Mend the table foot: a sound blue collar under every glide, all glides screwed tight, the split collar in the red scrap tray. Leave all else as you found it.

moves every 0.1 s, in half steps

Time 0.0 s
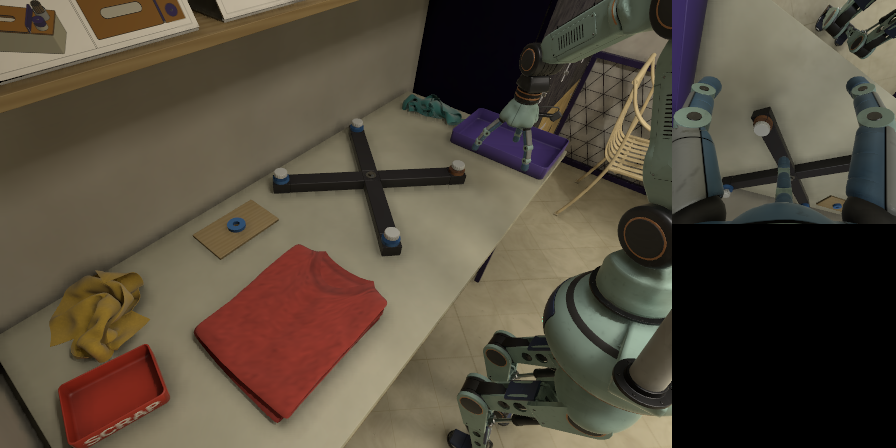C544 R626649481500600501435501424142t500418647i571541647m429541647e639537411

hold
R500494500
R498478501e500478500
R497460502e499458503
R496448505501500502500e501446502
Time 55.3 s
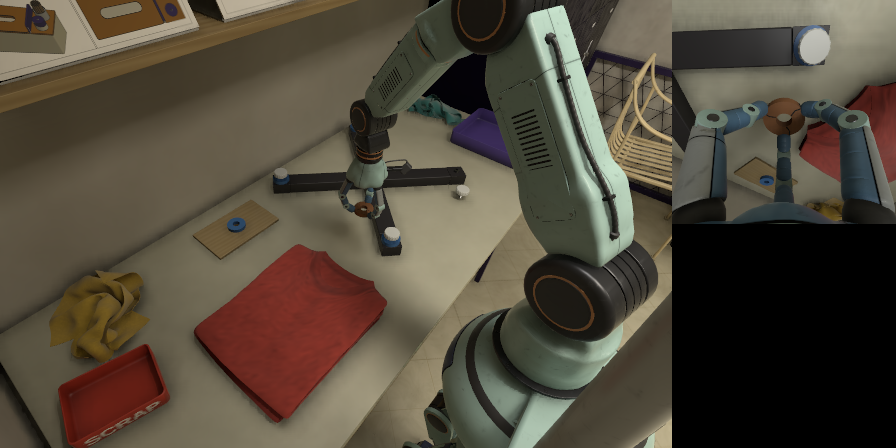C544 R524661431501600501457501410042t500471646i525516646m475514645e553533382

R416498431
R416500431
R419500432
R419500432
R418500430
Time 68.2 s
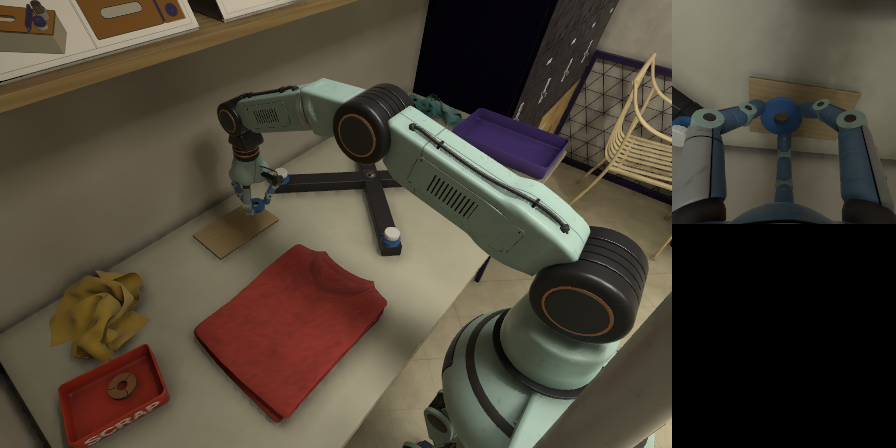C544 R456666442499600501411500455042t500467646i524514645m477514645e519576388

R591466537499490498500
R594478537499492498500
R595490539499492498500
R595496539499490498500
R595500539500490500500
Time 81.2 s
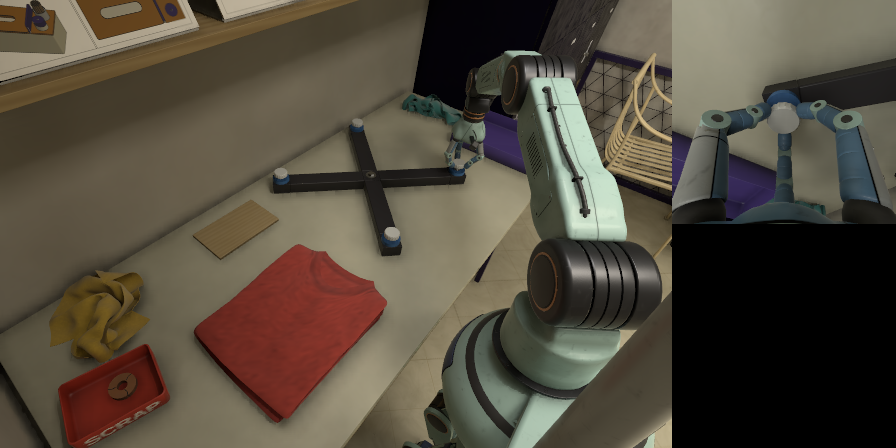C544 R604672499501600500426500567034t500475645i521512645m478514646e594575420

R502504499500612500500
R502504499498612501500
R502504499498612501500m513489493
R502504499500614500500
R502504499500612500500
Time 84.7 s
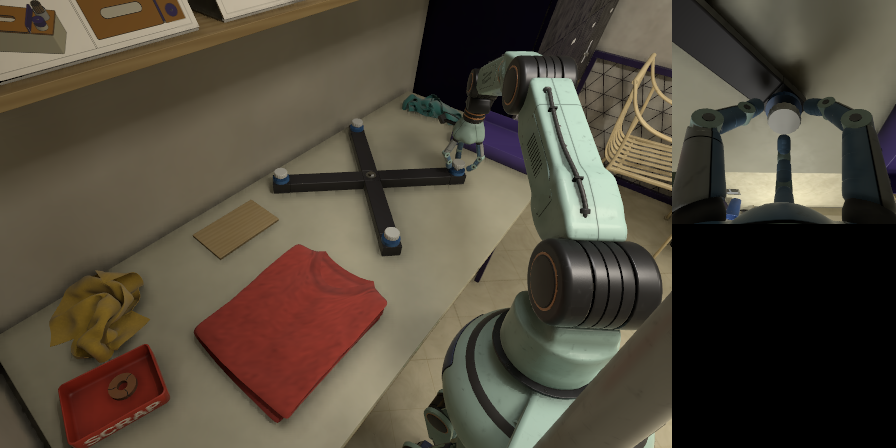C544 R604673499500600500590500543052t500466647i529517646m470517647e595576420

R500500500500388500500
R500500500500388500500
R502500499500390500500
R500500500500388500500
R500500500500388500500
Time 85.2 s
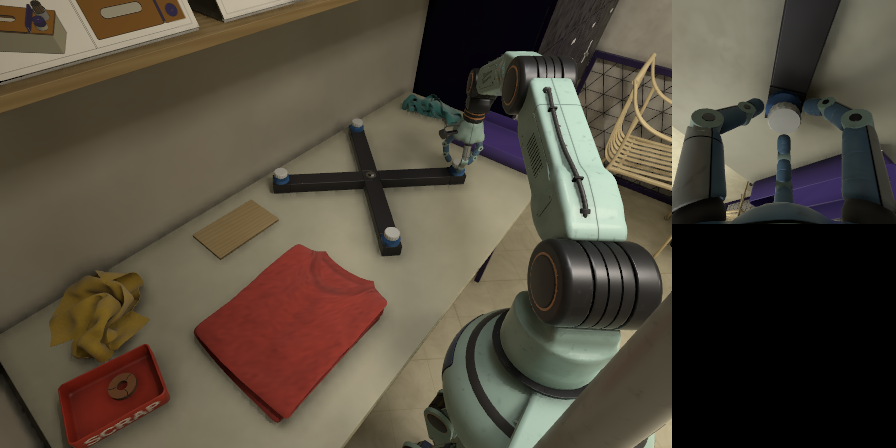C544 R604673499500600500507500600052t500466647i529517646m470517647e595576420

R500500500500388500500
R500500500500390500500
R500500500500390500500
R500500500500388500500
R500498500500388500500
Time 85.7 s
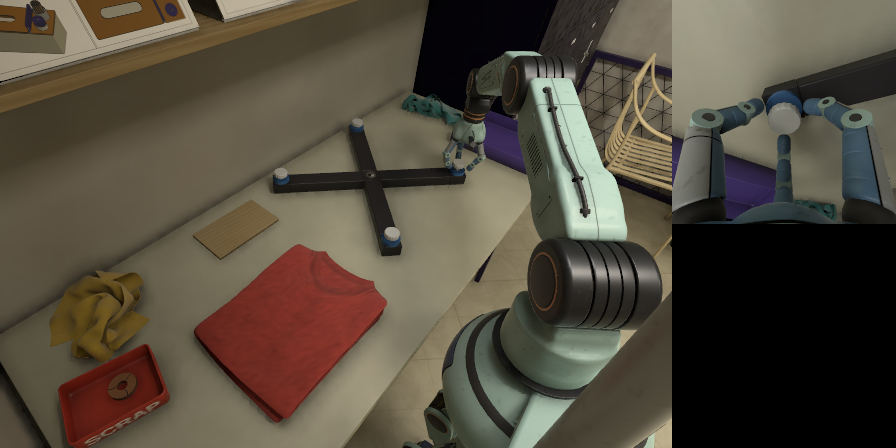C544 R604673499500600500424500565052t500466647i529517646m470517647e595576420

R500498500500388500500
R500500500500390500500
R500500500500390500500
R500500500500388500500
R500500500501388502500
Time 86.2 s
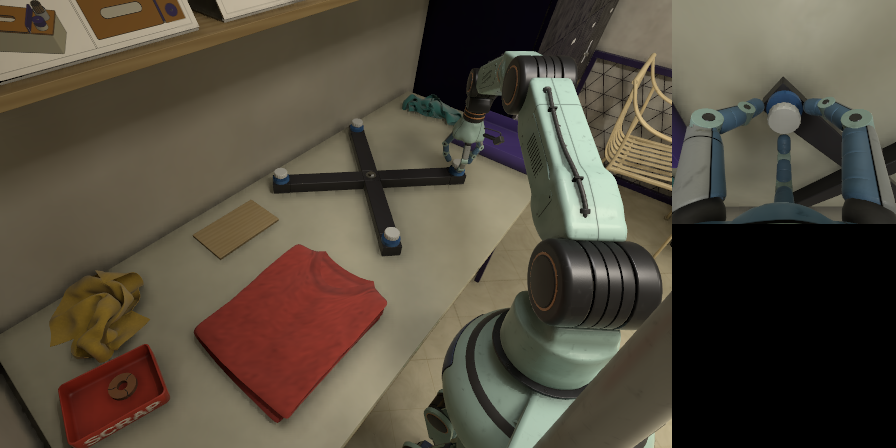C544 R604672499500600500410500457052t500466647i529517646m470517647e595576420

R500500500501388502500t500505500i496498500m505497500
R500500500500388500500
R500500500500396500500t500510500i491495500m509495500
R500500500500440500500t500512500i490494500m510494500
R500500500500496500500t500502500i498498500m503498499
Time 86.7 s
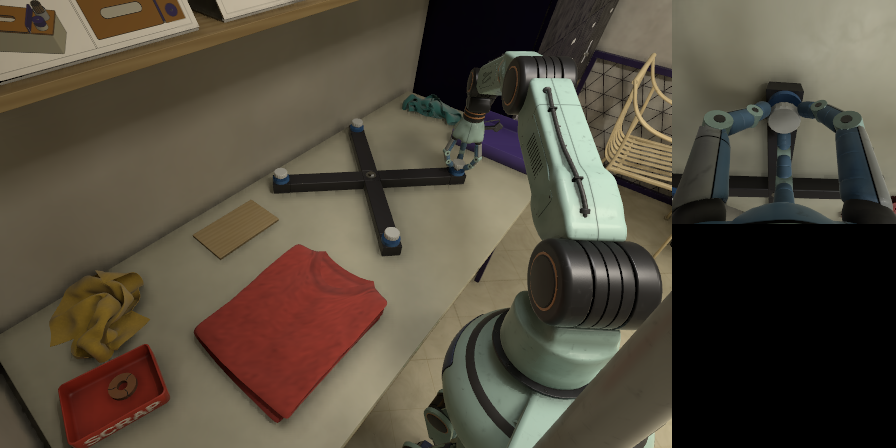C544 R604672499500600500465500406036t500475648i522513647m477513648e595576420

R500500500500550500500t500505497i494496496m509495495
R500502500500590500500t500510495i487492493m515491492
R500500500499610498500t500513494i484492492m516490492
R500498500499612498500t500512495i485493493m515490493
R500498500500612500500
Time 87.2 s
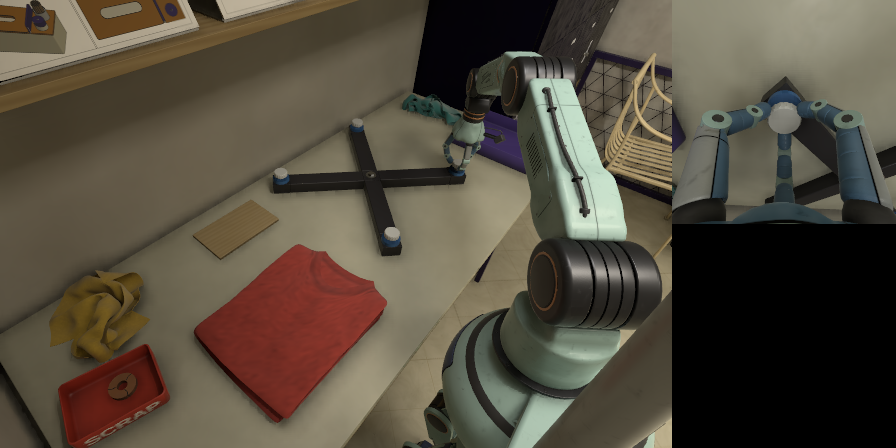C544 R604673499500600500406500466034t500475646i522512646m479513646e595576420

R500498500500612500500
R500498500500612500500m514490493
R500498500500612500500
R500498500500612500500
R500498500500612500500
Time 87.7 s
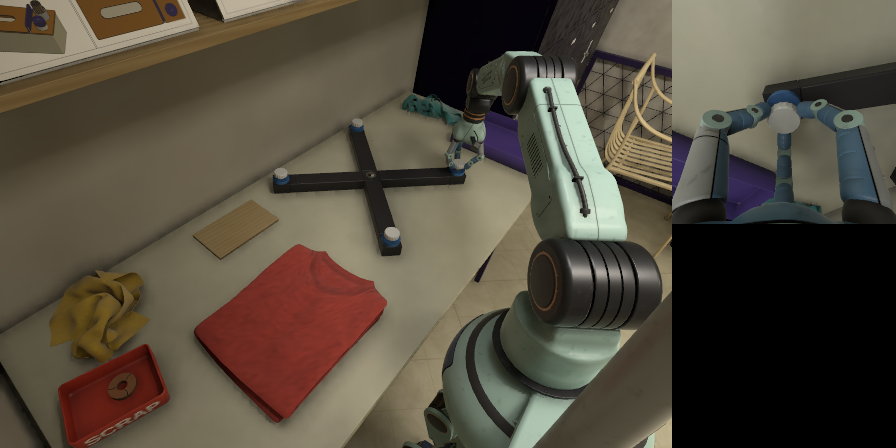C544 R604673499500600500424500564034t500475646i522512646m479513646e595576420

R500498500498610501500
R500498500498612501500
R500498500499612498500
R500498500499610498500
R500498500500612500500
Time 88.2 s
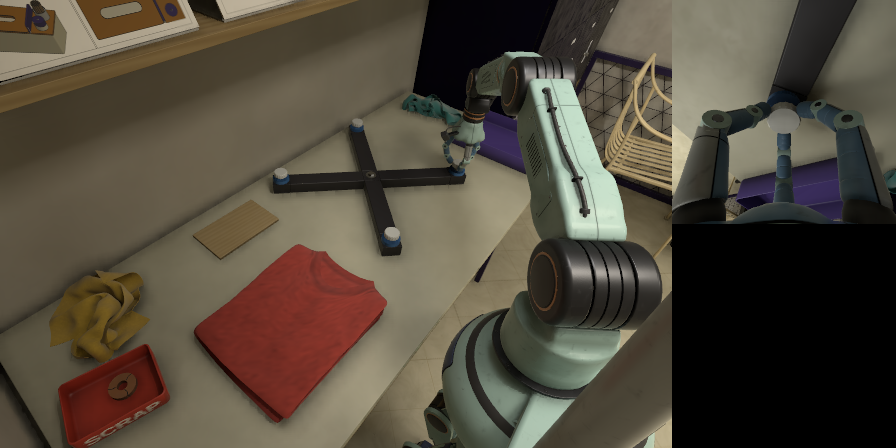C544 R604673499500600500516500599034t500475646i522512646m479512646e595576420

R500498500500612500500i485494494m514490493
R500498500500612500500
R500498500500610500500
R500498500500612500500
R500498500500612500500
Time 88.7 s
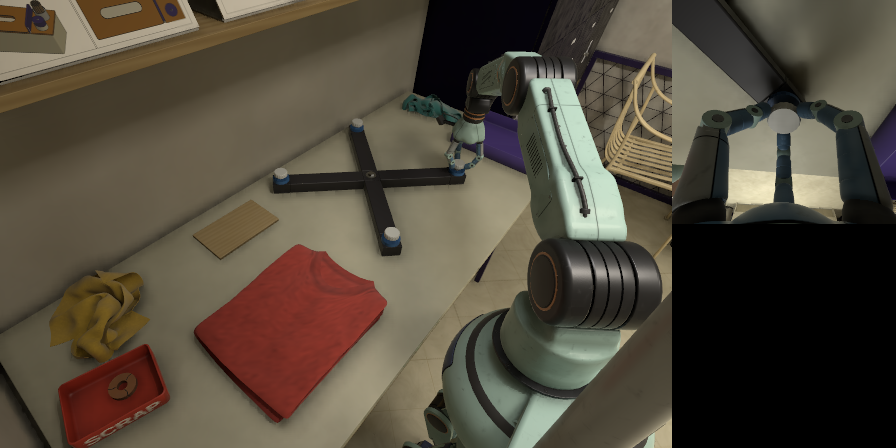C544 R604673499500600500594500535034t500475646i522512646m478512646e595576420

R500498500500612500500
R500498500500612500500
R500498500500612500500
R500498500499610498500
R500498500499612498500
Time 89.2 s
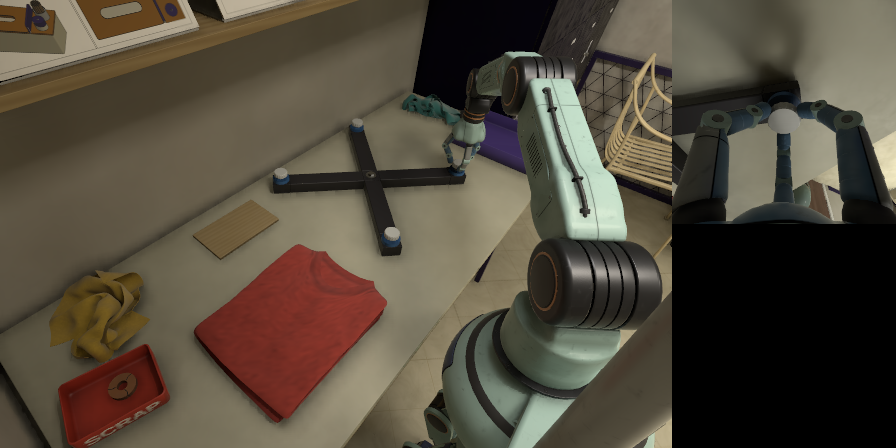C544 R604673499500600500577500437034t500475646i522513646m478512646e595576420

R500498500500612500500
R500498500500612500500
R500498500500604500500
R500498500500566500500
R500498500500524500500
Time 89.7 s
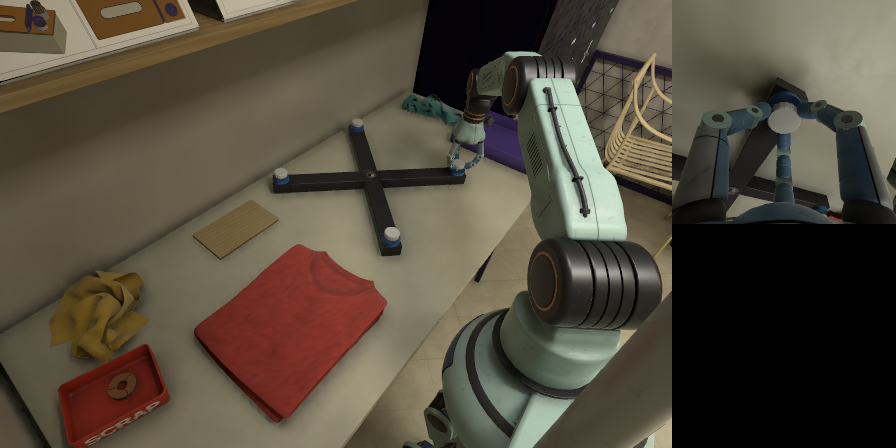C544 R604673499500600500507500400034t500475646i522513646m478512646e595576420

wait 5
R500496500
hold
hold
R500496500500496500500t500506498i493496497m508495497
R500496500500482500500t500499500i499500500m501500500
R500498500500446500500t500498500i502501500m498501500
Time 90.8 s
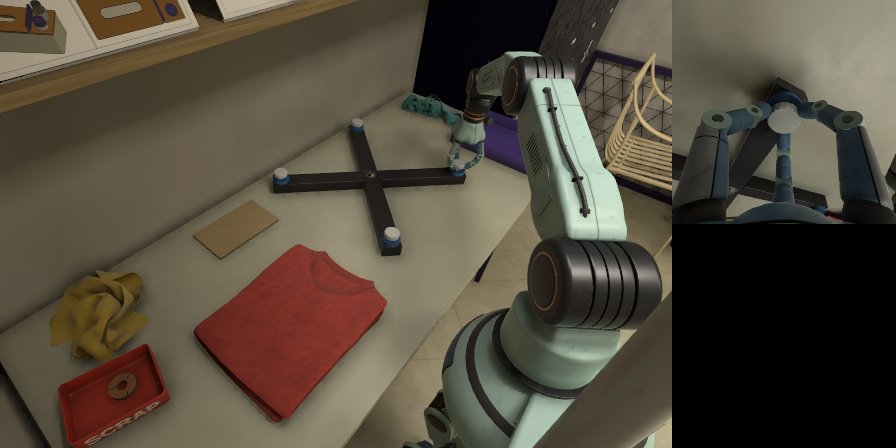C544 R604673499500600500510500400035t500474646i522513646m477512647e595576420

R500498500500410500500t500496500i504501500m497502500
R502500499500392500500t500493500i507503500m494505499
R502500499500388500500
R500500500501388502500t500496500m496503500
R500500500501388502500
